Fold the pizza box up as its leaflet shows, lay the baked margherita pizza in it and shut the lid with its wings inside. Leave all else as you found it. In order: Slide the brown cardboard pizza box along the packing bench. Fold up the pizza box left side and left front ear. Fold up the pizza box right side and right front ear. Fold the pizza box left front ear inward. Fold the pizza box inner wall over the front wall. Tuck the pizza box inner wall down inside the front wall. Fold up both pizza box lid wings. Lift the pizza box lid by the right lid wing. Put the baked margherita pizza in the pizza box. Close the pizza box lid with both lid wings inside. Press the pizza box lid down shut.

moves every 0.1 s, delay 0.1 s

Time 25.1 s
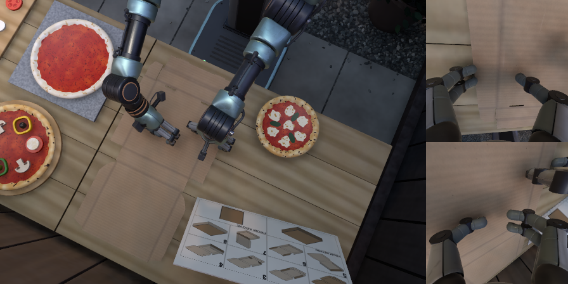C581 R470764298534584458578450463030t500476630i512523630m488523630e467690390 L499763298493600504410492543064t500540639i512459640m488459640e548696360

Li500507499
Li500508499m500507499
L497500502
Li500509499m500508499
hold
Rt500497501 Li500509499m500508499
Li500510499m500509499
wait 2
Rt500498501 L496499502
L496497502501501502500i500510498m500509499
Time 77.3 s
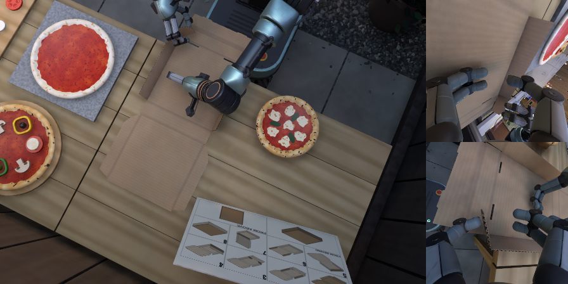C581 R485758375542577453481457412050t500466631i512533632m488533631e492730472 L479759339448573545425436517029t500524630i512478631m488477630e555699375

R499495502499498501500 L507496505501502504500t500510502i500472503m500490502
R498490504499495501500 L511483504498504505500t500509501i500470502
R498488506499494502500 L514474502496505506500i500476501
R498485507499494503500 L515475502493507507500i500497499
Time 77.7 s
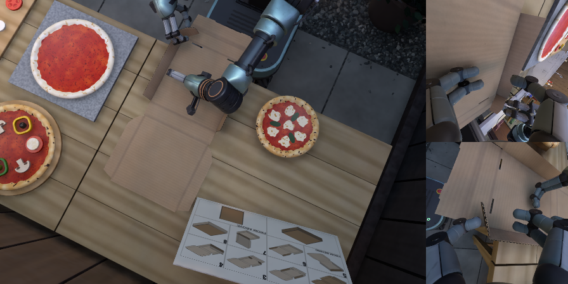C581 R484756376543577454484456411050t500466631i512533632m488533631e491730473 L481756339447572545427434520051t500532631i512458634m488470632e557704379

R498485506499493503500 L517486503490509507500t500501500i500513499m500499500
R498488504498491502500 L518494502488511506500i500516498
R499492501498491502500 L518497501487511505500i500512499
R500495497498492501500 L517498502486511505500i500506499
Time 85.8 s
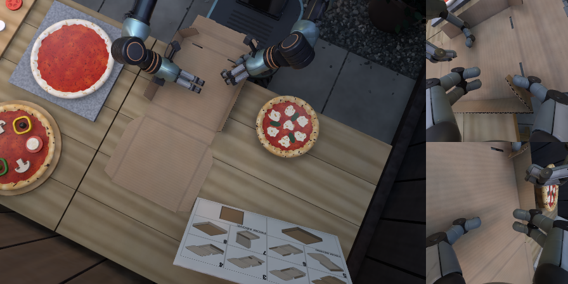C581 R489760338565574482560435452050t500466631i512533632m488533631e475704418 L521758350432573506553543573050t500534631i512467632m488467632e591729415

L510501514
L512501512499500501500
Rt500491501 L511499513496500503500
L509497516493500504500
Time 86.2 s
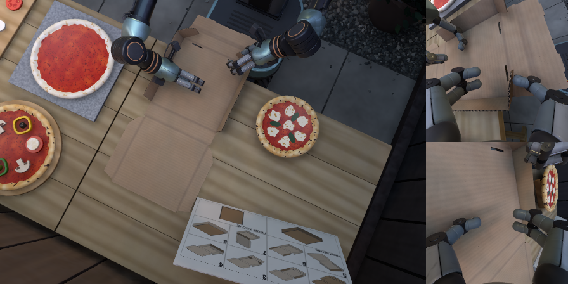C581 R489760338565574482560435452050t500466631i512533632m488533631e475704418 L525758356432573505552543573050t500534631i512467632m488467632e596730422

L507497518491501505500
Rt500491502 L506499518491501505500
L506501520491501505500
L505502522491500506500
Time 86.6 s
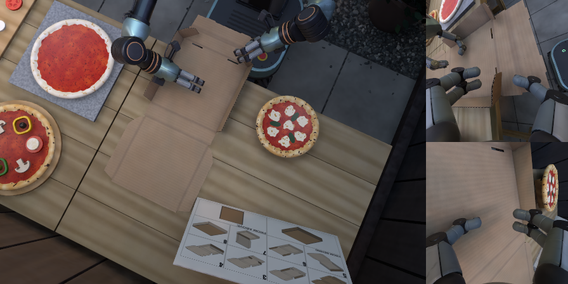C581 R489760338565574482560435452049t500467630i512533632m488533631e475704418 L530758364427568497549556567050t500534631i512467632m488467632e603729434

Rt500491502 L505504524490500506500
L504506524490501505500
L503508520491501505500
Rt500492502 L501511516492500505500
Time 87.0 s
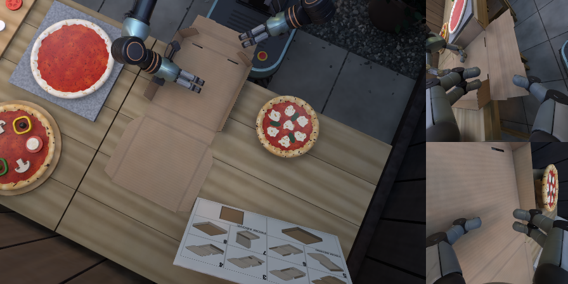C581 R489760338565574482560435453049t500467630i512533632m488533631e475704418 L533759373422561489545568558050t500534631i512467632m488467632e608724450

L500519510493500504500
L499524506494500503500
L499516502
L499505500
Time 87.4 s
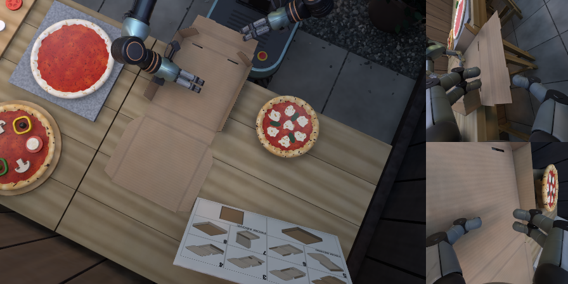C581 R489760338565573482560435453049t500467630i512533632m488533631e475704418 L533768379418554482540578549050t500534631i512467632m488467632e610720458

hold
hold
L496500493
R500511502 L493501486
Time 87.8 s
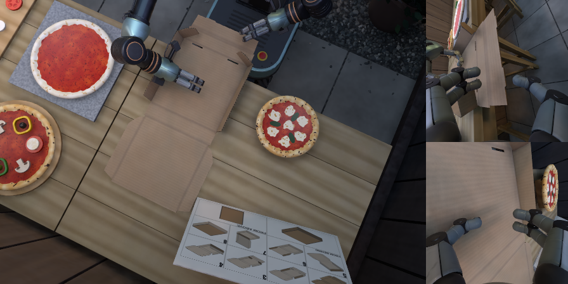C581 R489760338565573482560435453048t500467630i512533632m488533631e475704418 L533769380417553481539578548050t500534631i512467632m488467632e610720458

L492502484
L493501485
Rt500492502 L495495490501500499500
L497490495503499498500
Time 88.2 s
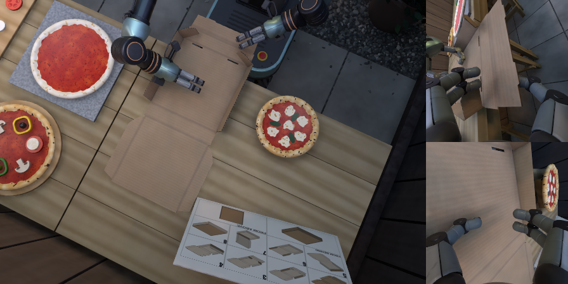C581 R489760338565574482560436452048t500467630i512533632m488533631e475704417 L530769373417553481540578548050t500534631i512467632m488467632e607723453

Rt500492503 L499487497505498498500
L498485497507498497500t500500499
R500511502 L498484495508498496500
L497483493508498496500
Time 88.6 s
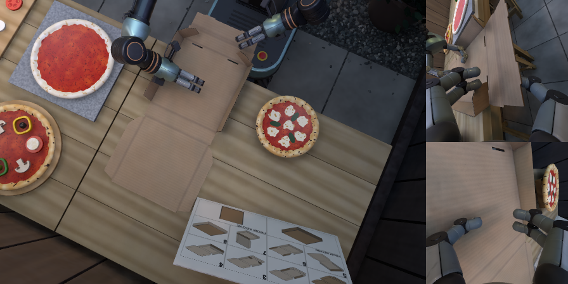C581 R489760338565574482560436452048t500468630i512533632m488533631e475704417 L530763373420558484541572556051t500535631i512467632m488467632e605724452

L496483492508498497500
L496484490508498497500t500498499
L495485488508498496500t500497499
Rt500491502 L494486486509498496500
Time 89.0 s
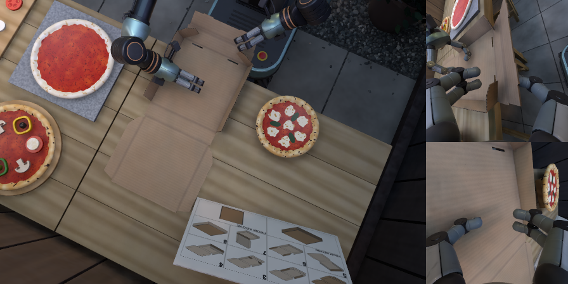C581 R489760338565574482560436452048t500468630i512533632m488533631e475704417 L529756370423563488543564564052t500536631i512467632m488467632e601726446

L493488485509499496500t500496499
L493489485508499496500
L496494490505499497500t500496498
hold
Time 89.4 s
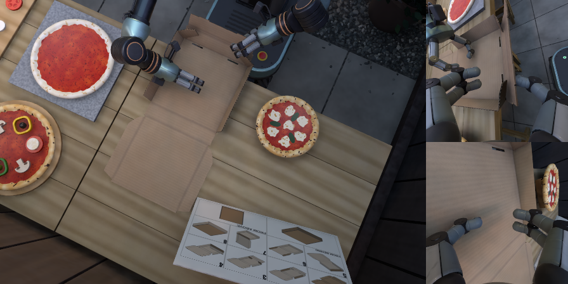C581 R489760338565574482560436452048t500468630i512533632m488533631e475704417 L526750364428569495544552573051t500535631i512467632m488467632e596729436

L499500498
Rt500490502 Lt500497499
L499499497
L496497492502499499500
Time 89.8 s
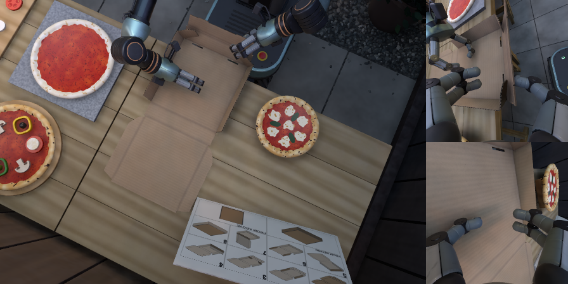C581 R489760338565574482560436452048t500468630i512533632m488533631e475704417 L526750364428569495545552573050t500534630i512467632m488467632e595729435

L494494486505499497500
L492494483507499496500
L492495482507498496500
Rt500490502 L492498482506498497500t500497500
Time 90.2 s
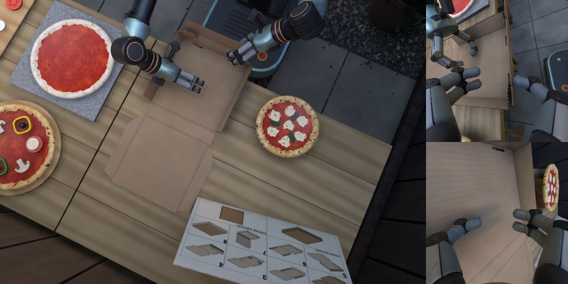C581 R489760338565574482560436452048t500468630i512533632m488533631e475704417 L524747358431572499545544577050t500534630i512467632m488467632e591729427

L492499483505499497500
L493500485504499498500
L493501486t500498500
L495502488501500499500
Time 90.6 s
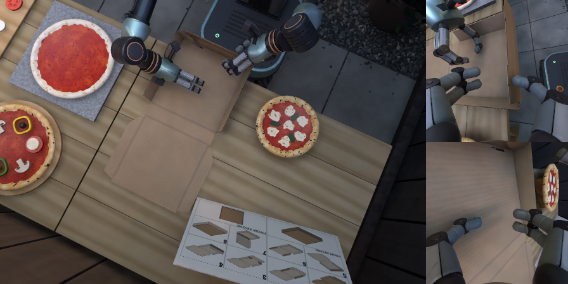C581 R489760338565574482560436452048t500467630i512533632m488533631e475704417 L521746352433574503545537581049t500533631i512467632m488467632e587729417

L495502490
Lt500498499
L498501497
hold
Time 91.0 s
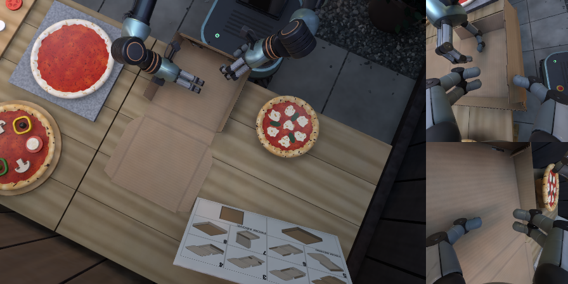C581 R489760338565574482560436452048t500467630i512533632m488533631e475704417 L519747350434575503545536581050t500535631i512467632m488467632e586729414

Lt500497499
L498501497
L497502494500500500500
Rt500490502 L495503491501499500500t500496499
L494504489
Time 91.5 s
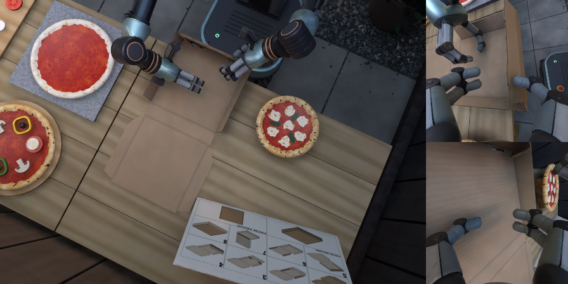C581 R489760338565574482560436452048t500467630i512533632m488533631e475704417 L519747349434575503545536582051t500535631i512467632m488467632e586728413

L494505489500500500500
L495506491
L496506493
L497505495
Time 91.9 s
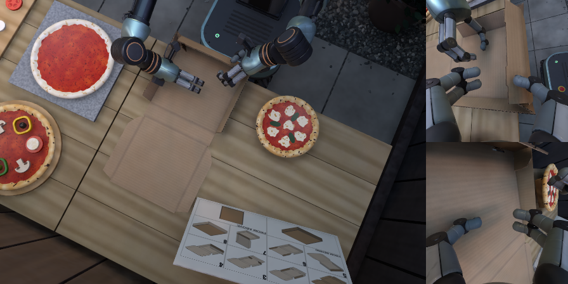C581 R489760338565574482560436453048t500467630i512533632m488533631e475704417 L517748346434575504545535582051t500535630i512467632m488467632e584728410

Lt500496500
hold
Lt500496500
hold
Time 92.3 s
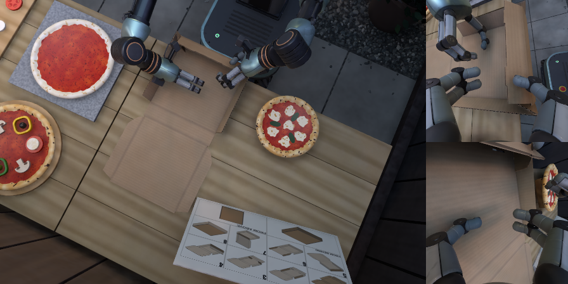C581 R489760338565574482560436453048t500467630i512533632m488533631e474704417 L517749345434575504545535582050t500534630i512467632m488467632e584728409

hold
hold
L498503497502500499500
L498505496504500497500
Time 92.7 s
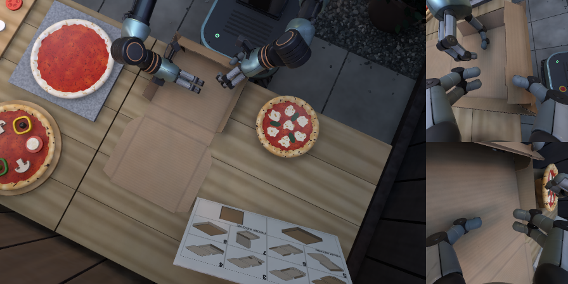C581 R489760338565574482560436453048t500467630i512533632m488533631e474704417 L517749344434575504545535582049t500533631i512467632m488467632e584728409

L498506496505500497500
L498506496506500497500
L498506497506500497500t500498501
L499506497505500498500t500499501
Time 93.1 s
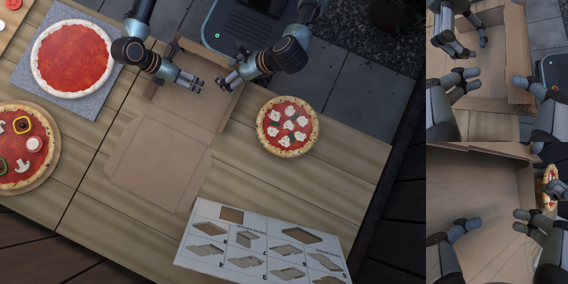C581 R489760338565574482560435453048t500467630i512533632m488533631e475704417 L516750344437577509546528584048t500533630i512467632m488467632e582726405

L499506498505500498500
L499507499506500497500
L499507500506500497500t500500501
L500507500505501497500t500501501
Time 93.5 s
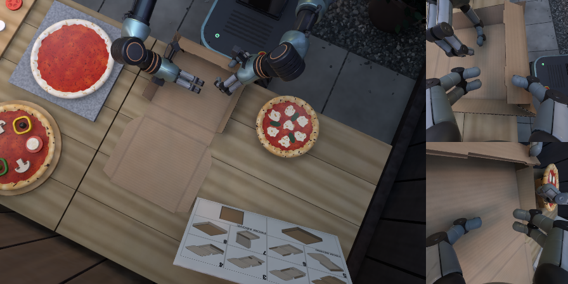C581 R489760338565574482560436453048t500467630i512533632m488533631e475704417 L516752343440578516547517587047t500532630i512467632m488467632e581725401

L500507500506501497500t500502501
L500508500506500497500t500503501
L500508501506500497500t500504502
L501509501506500497500t500504502
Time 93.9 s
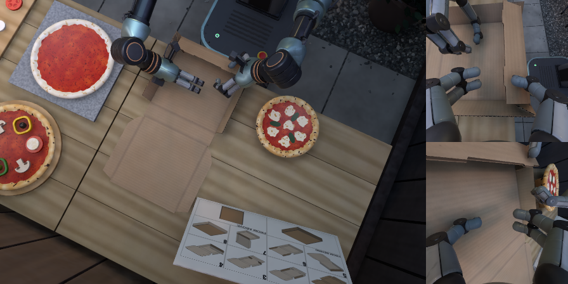C581 R489760338565574482560436453048t500467630i512533632m488533631e475704417 L516753343443579523548508588047t500531630i512467632m488467632e580724397

L501509501506500497500t500504502
L501509502505500497500t500504502
L500507502503500498500t500504502
L500505501t500504502
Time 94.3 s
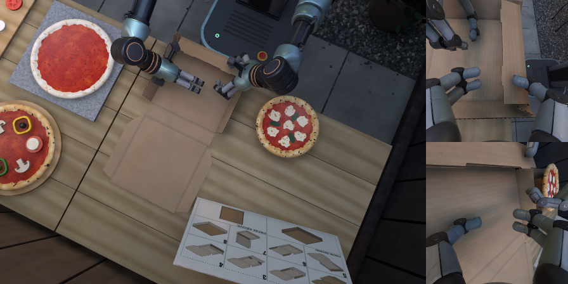C581 R489760338565574482560436452048t500467630i512533632m488533631e475704417 L516754343447579530548499588049t500533630i512467632m488467632e579722394

Lt500504502
Lt500504502
hold
Lt500498500i500505498m500504498
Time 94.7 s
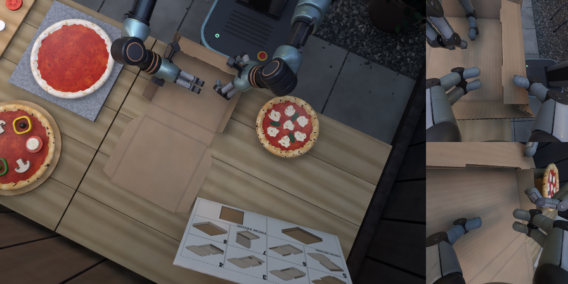C581 R489760338565574482560436452048t500467630i512533632m488533631e475704417 L516755343447579531548498588050t500534630i512467632m488467632e578722394

L501504505497500502500t500488500i500512499m500511499
L502502508494500503500t500488499i500512499m500511499
L503501509492500503500t500490500i500512500m500513500
L502500507492500503500t500489500m500508500
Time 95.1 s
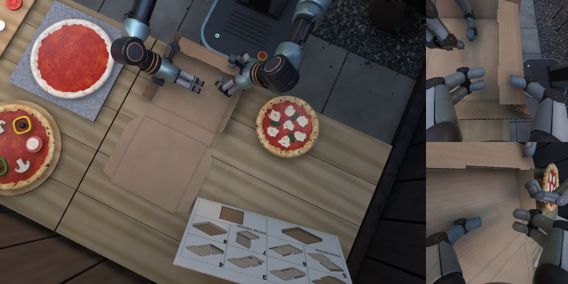C581 R489760338565574482560436452048t500467630i512533632m488533631e475704417 L517755345446579528548502588034t500527630i512476631m488476631e580724397

L501500505494500503500i500505500m500506499
L500500503495500503500t500499500i500501499m500501499
L500500503495501503500t500502498i500504498m500505498
L500499503494500503500t500496496i500509496m500510496
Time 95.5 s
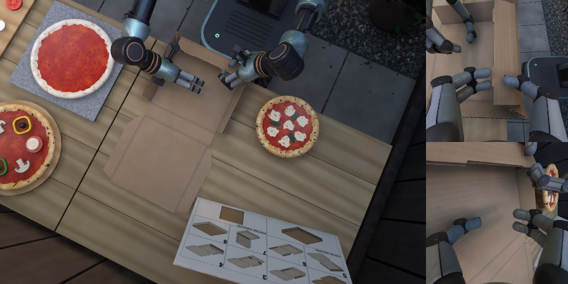C581 R489760338565574482560436453048t500467630i512533632m488533631e475704417 L518754347442579520547513587017t500518629i512483631m488484631e582726403

L501500504495500502500t500490494i500513494m500513494
Rt500491502 L502500505495500502500t500489494i500511495m500512494
L503501506495500502500t500491497i500507498m500511495
L504501508495500502500t500496501i500503501m500510497
